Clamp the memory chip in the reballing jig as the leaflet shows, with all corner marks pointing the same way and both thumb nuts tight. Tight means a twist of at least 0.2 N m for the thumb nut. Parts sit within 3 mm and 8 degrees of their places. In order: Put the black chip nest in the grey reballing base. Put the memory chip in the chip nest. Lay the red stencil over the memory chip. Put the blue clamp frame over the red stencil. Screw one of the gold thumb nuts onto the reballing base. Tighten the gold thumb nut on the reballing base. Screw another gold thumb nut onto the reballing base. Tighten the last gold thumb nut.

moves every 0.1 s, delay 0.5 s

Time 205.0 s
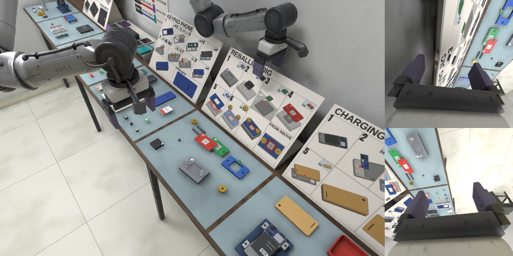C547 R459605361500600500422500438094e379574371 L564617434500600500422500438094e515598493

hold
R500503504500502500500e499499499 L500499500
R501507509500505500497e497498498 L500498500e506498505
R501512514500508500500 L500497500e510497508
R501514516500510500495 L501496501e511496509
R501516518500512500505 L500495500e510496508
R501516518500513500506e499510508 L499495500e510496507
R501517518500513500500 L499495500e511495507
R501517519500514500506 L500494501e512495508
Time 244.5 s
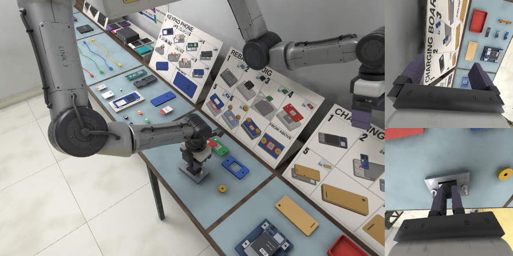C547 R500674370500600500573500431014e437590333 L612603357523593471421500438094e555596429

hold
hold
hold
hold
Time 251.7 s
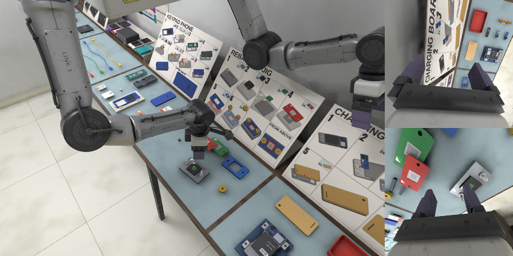C547 R503669382500600500501500400058e433599345 L612603357523593471421500438094e555596429

R506503525499519499500
R505504523499520499500
R505504522499520499500
R504505518499520499500
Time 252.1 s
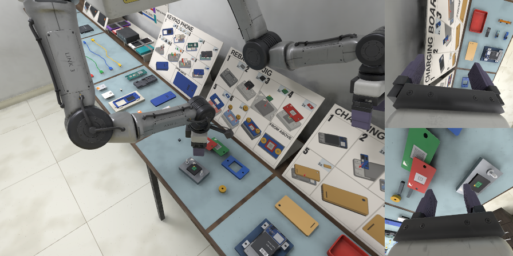C547 R504669389501600499487499401058e434603352 L612603357523593471421500438094e555596429

R504505516499519498500
R503506512499518498500e500505517
R501507509499517499500
R501506505500515499500
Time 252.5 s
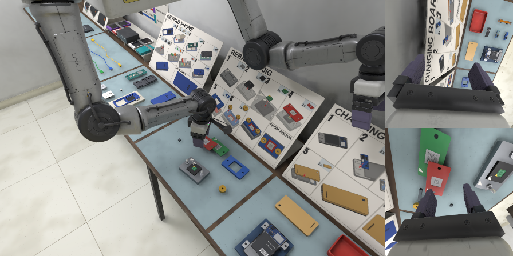C547 R506670398501600498460499408058e435607363 L612603357523593471421500438094e555596429

R500505504500512499500
R500503502500507500500
hold
hold
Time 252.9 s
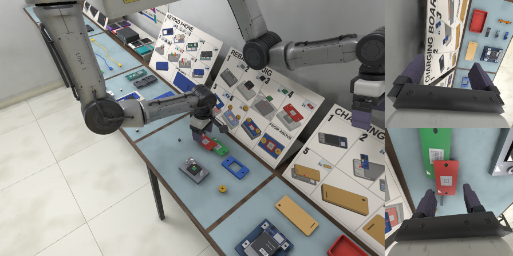C547 R508673405503600496437499422058e435610371 L612603358523593471421500438094e555596429

hold
hold
R499501500
R499502500
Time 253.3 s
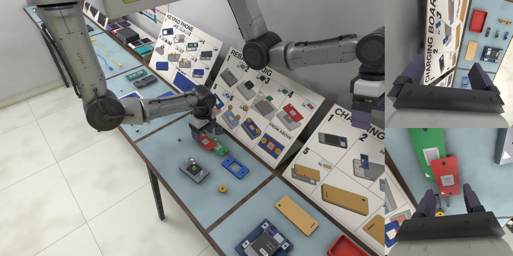C547 R508675406502600496427499432058e434611374 L612603358523593471421500438094e555596429

R499504500
R499505500500500499500
R499506500
R499506500
R500506500
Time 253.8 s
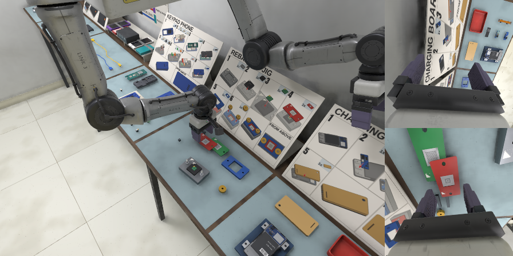C547 R508675406502600496427499432058e434611374 L612603357523593471421500438094e555596429

R501506500
R500506499
R500506500
R500505500
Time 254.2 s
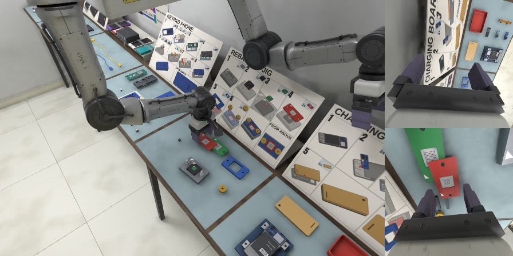C547 R507677406503600496427499432058e434611375 L612603357523593471421500438094e555596429

R500504500
R500503500
hold
hold
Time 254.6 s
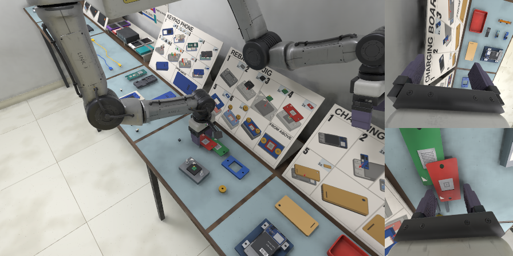C547 R507679406503600496427499432058e434611375 L612603357523593471421500438094e555596429

R501500500
hold
R500500500501500500496
hold
